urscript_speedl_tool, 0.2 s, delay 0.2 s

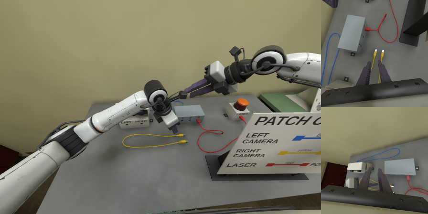R 133 303 385, -56 73 40, 79 61 1, 26. L 63 451 294, 31 94 11, 42 -3 -91, 27. Base. Head -4 46. Camera 556, 0 72 70, 100 0 0

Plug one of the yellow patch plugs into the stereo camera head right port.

speedl(in_tool([0.055, -0.085, -0.019, 0.00, -0.36, 0.00]), a=5) # right
rq_move(203) # right
speedl(in_tool([0.121, 0.108, 0.076, 0.22, -0.14, 0.53]), a=5) # left
rq_move(201) # left
set_base([0.000, 0.000, 0.00])
set_head([0.00, 0.00])
